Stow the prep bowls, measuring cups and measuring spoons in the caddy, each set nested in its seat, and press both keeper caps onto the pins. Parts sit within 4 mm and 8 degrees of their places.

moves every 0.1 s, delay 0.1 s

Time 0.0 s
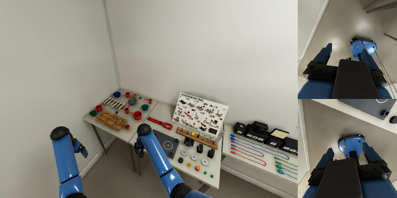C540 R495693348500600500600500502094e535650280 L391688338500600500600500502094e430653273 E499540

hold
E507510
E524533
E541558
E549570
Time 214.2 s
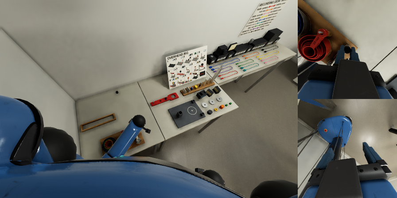C558 R559693247500600500598500479094e544624169 L473716325475595518560500580021e445654247 E512558

L500508500
L499510501
L499512501
hold
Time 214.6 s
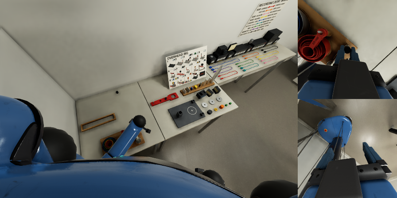C558 R559693247500600501598500479094e544624170 L473717326475595519560500580021e445654249 E512558

hold
L499505501
L499501500
L499500500
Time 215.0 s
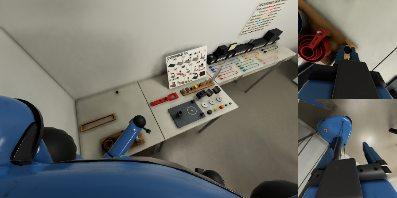C558 R559693247500600500598500479094e544624169 L473717325475595519560500580021e445654248 E512558

hold
hold
L500498500
L500497500
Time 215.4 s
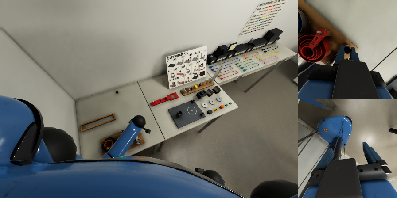C558 R559693247500600500598500479094e544624169 L473717325475595519560500580021e444654247 E512558

hold
hold
hold
hold
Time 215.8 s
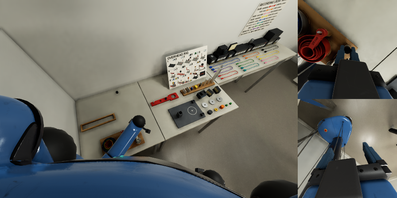C558 R559693246500600500598500479094e544624168 L473717325476595519560500580021e445654247 E512558

hold
L500497500
hold
hold
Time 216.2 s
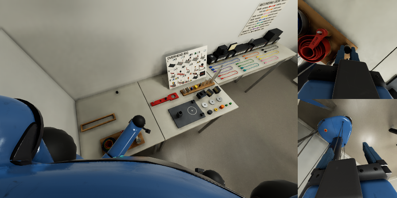C558 R559693246500600500598500479094e544624169 L473717325476595519560500580021e445654247 E512558

hold
L501499499
L501501499500500500515
L500500500500500500512
L500500500
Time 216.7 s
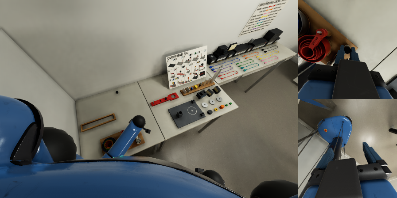C558 R559693247500600500598500479094e544624169 L473717325476595519560499580021e445654247 E512558

hold
hold
hold
hold
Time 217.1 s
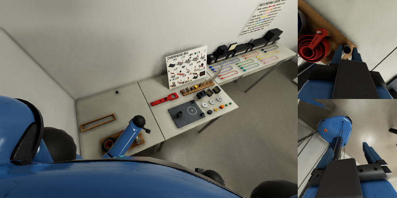C558 R559693247500600500598500479094e544624169 L473717325476595519560500580033e445654247 E512558

hold
L500494500
L500487501
L498481505500502500500
L494478512499503500507
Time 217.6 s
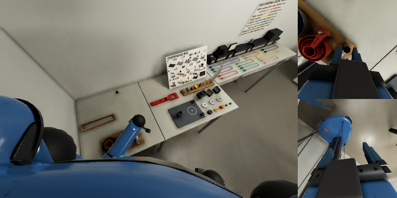C558 R559693247500600500598500479094e544624169 L473715325476595519560499580033e445654247 E512558

L487480526499506500500
L481483539499510500500
L477486545499512500500
L475489547500512499500
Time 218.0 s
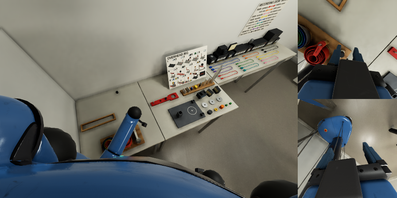C558 R559693247500600500598500479094e544624169 L467706336478596520568500574040e449654252 E512558

L474491548500512500500
L473493549500513500500
L473494549500513500500
L473493548500512500500
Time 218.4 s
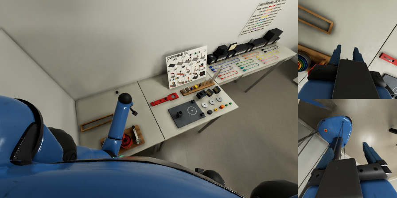C558 R559693247500600500598500479094e544624169 L456702357484596523581500559040e453654266 E512558

L474492547501512500500
L474492546501513501500
L475492545501513501500
L477492546501513500500
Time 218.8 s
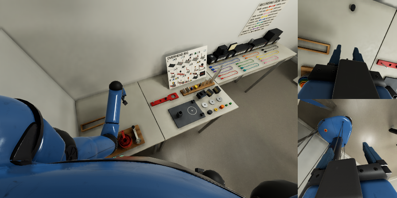C558 R559693247500600500598500479094e544624169 L444699378488596525590500543040e451651284 E512558

L477493546501512500500
L477493545501512500500
L479493539501511501500
L482494532501508501500
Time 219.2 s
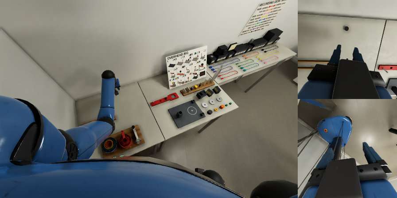C558 R559693247500600500598500479094e544624169 L433696399494596528597499524040e446643303 E512558

L488496522501505500500
L494497512501503500500
L498498505501502500500
hold
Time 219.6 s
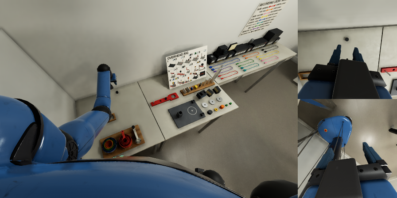C558 R559693246500600500598500479094e544624169 L427694409496595529599500515040e443636312 E512558

hold
hold
R500500500 L500501500
R500504500e499503500 L500504500e500504499
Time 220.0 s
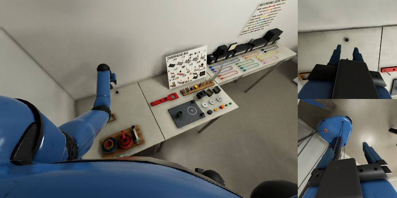C558 R559693247500600500598500479094e544624169 L427694409496595530599500514040e442636313 E512558

R500512500e500511500 L500511499e500511500
R500519500e500518500 L500519499e500518500
R500524500e500521500 L500524500e500520500
R500524500e500520500 L500524501e500520500
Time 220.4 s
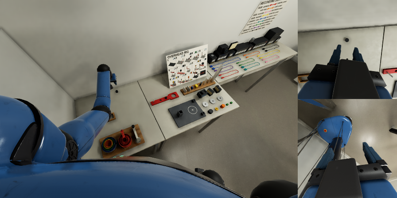C558 R559694247500600500598500479094e544624169 L427695409496595530599500514040e443636313 E512558

R500520500e500520500 L500521500e500520500
R500519500e500520500 L500520500e500520500
R500519499e500519500 L500518500e500520500
R500519500e500519500 L500518500e500520500
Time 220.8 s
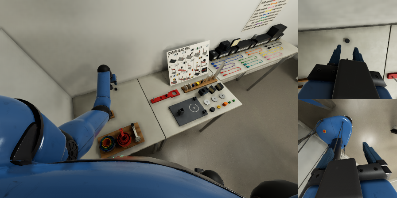C558 R559695246500600500598500479094e544624169 L427696409496595530599500514040e443636313 E512558

R500516500e500519500 L500516500e500520500
R500509500e500515499 L500510500e500517500
hold
hold
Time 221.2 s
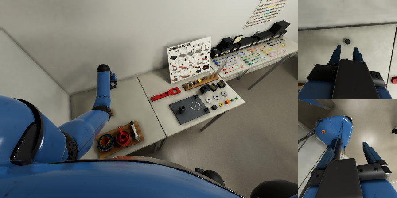C558 R559693246500600500598500479094e544624169 L427694409496595530599500514040e442636313 E512558

hold
hold
hold
L500504503
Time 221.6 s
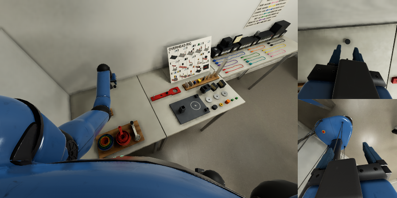C558 R559693247500600500598500479094e544624169 L427694409496595530599500514040e443636313 E512558

L499510506
L499520509
L499527512
L499526509
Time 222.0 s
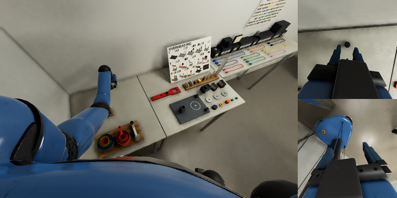C558 R559693247500600500598500479094e544624169 L426701413496595530599500514040e442633316 E512558

L500522503
L500515499
L500509498
hold
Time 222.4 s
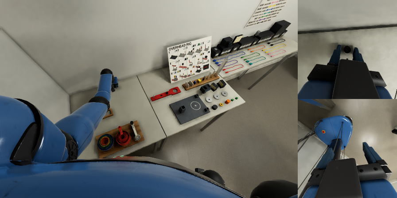C558 R559693246500600500598500479094e544624169 L426709414496595530599500514040e441628321 E512558

hold
L500500500500500500460
hold
hold
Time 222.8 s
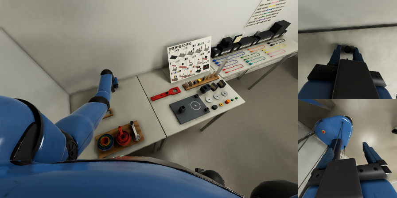C558 R559693247500600500598500479094e544624169 L426710414496595530599500514040e441628321 E512558

hold
hold
hold
hold
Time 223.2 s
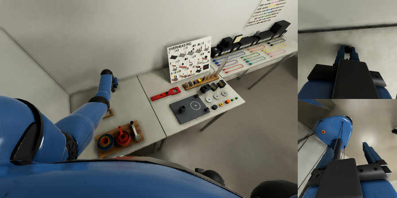C558 R559693247500600500598500479094e544624169 L426710414496595530599500514021e441628321 E512558

hold
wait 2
L500495500
L500489499
L501483495
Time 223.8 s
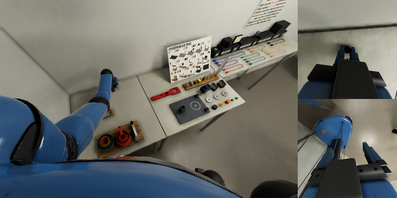C558 R559693246500600500598500479094e544624169 L426708414496595530599500514020e441629321 E512558

L502479488
L506479475
L510481463
L513483456
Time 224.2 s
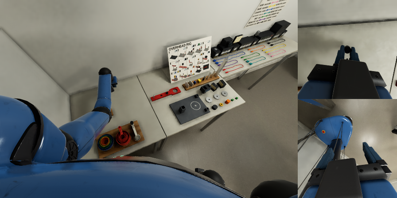C558 R559693246500600500598500479094e544624169 L428699406496595530599500514020e443637311 E512558

L515484453
L516487451
L516491450
L514492451
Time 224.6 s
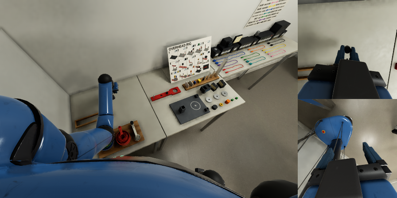C558 R559693247500600500598500479094e544624169 L435693385496595531599500514020e447648291 E512558

L512492452
L513492452
L515491451
L515491450
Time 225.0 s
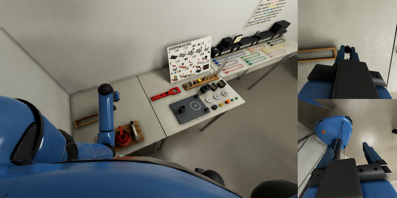C558 R559693247500600500598500479094e544624169 L441689363496595531599500514020e450654271 E512558

L513493449
L513493450
L514491451
L514491451
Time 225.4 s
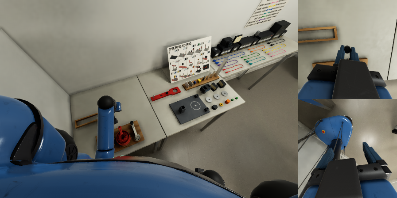C558 R559693247500600500598500479094e544624169 L447685341496595531599500515020e452654250 E512558

L513492452
L511495458
L509498466
L506501476
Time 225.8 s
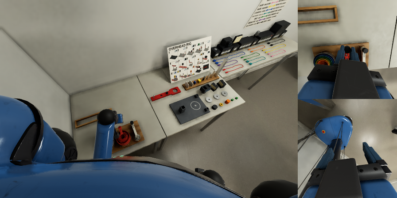C558 R559693247500600500598500479094e544624169 L452682322496595530599500515020e449650230 E512558

L503504486
L501503494
hold
hold
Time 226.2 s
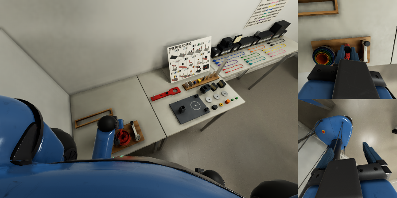C558 R559693247500600500598500479094e544624169 L454682316496595530599500514020e447647221 E512558

hold
hold
L501505500
L502509499
L501509499
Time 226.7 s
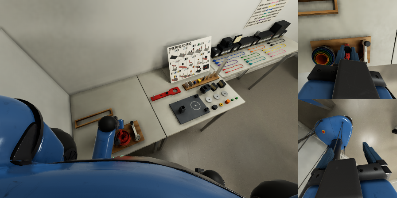C558 R559693247500600500598500479094e544624169 L454684316496595530599500515020e447647221 E512558

L501508499
L500505500
hold
hold
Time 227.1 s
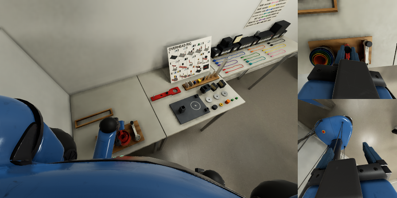C558 R559693247500600500598500479094e544624169 L454687316496595530599500515020e446646220 E512558

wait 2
L501503500
L501507500
L501507501
L501507501
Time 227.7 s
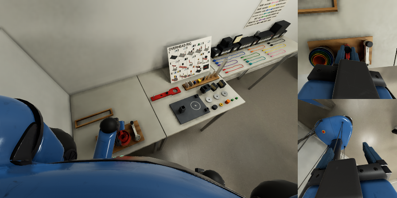C558 R559693247500600500598500479094e544624169 L454688316496595530599500515020e446646220 E512558

L501509502
L500511502
L500512502
L501511502
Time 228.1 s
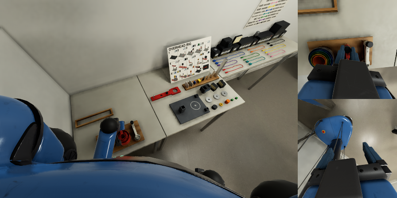C558 R559693247500600501598500479094e544624170 L454688317495595532599500515021e446646221 E512558

L501506501
L501502501
L501501500
hold
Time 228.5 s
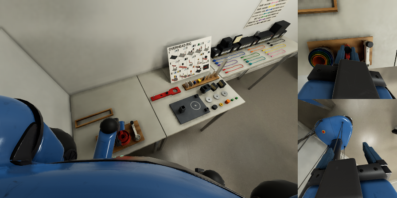C558 R559693247500600500598500479094e544624169 L454688316496595531599500515020e446646220 E512558

hold
L501499501
L501498500
L501497500
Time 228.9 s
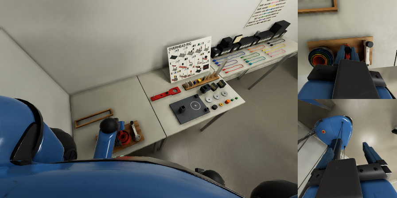C558 R559693247500600500598500479094e544624169 L454688316496595530599500515020e447646220 E512558

hold
hold
L501499500
L501500500500500500514
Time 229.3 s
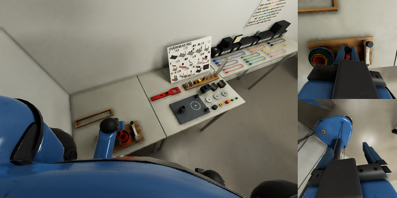C558 R559693246500600500598500479094e544624169 L454688315496595530599500515020e447646220 E512558

L501500500500500500513
L500501500
hold
hold
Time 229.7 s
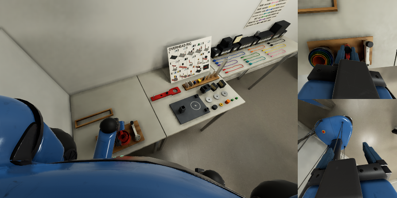C558 R559693247500600500598500479094e544624169 L454688316496595530599500515020e447646220 E512558

L500500500
hold
hold
L501495500
L501491500
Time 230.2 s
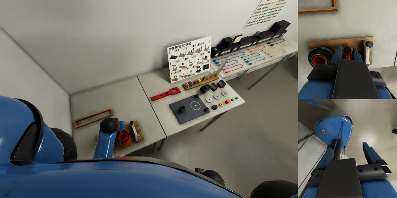C558 R559693247500600500598500479094e544624169 L454689316496595530599500515033e447646220 E512558

L500488498
L499487495500500500537
L499489489
L500492485
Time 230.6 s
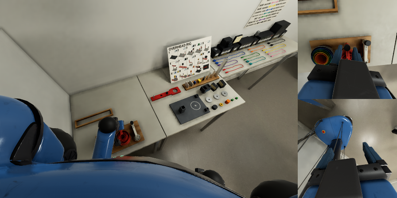C558 R559693246500600500598500479094e544624169 L454684314496595530599500514033e446646220 E512558

L500496486
L500498491
L500499496
hold
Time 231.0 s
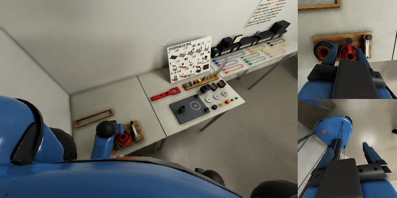C558 R559693247500600500598500479094e544624169 L454681309496595530599500515066e445643215 E512558

hold
hold
hold
hold
R500495500e500495500 L500496500e499495500
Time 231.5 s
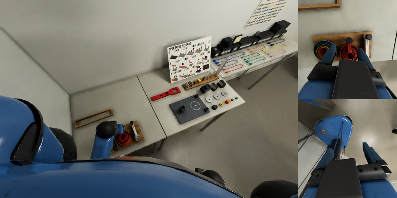C558 R559693247500600500598500479094e544624169 L454681309496595530599500514070e444643214 E512558

R500488500e500487500 L500488500e499487500
R500481500e500481500 L500481500e500481500
R500476500e499479500 L500476500e500480501
R500475500e499479500 L500475500e500480501
